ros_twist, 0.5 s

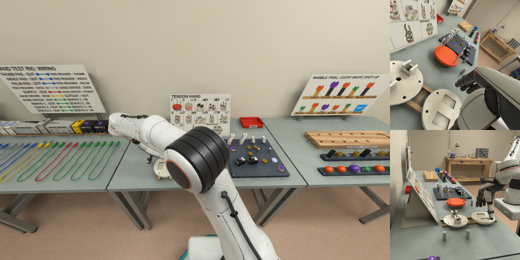R 480 326 54, 0 0 -100, 4 -100 0, 136, tips 21 -16 175, 30 149 177, 6 149 178, -18 150 173, -40 147 146. Base. Camera 27 159 627, 78 1 -62, 1 -100 0

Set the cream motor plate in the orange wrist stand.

twist: {linear: {x: 0.000, y: 0.000, z: -0.007}, angular: {x: 0.00, y: 0.00, z: 0.00}}
gripper: {position: 0.136}
thumb: {thumb_x: 0.000, thumb_y: 0.000, thumb_z: 0.000}
index: {index_x: 0.000, index_y: 0.000, index_z: 0.000}
middle: {middle_x: 0.000, middle_y: 0.000, middle_z: 0.000}
ring: {ring_x: 0.000, ring_y: 0.000, ring_z: 0.000}
little: {little_x: 0.000, little_y: 0.000, little_z: 0.000}
cmd_vel: {linear: {x: 0.000, y: 0.000}, angular: {z: 0.000}}
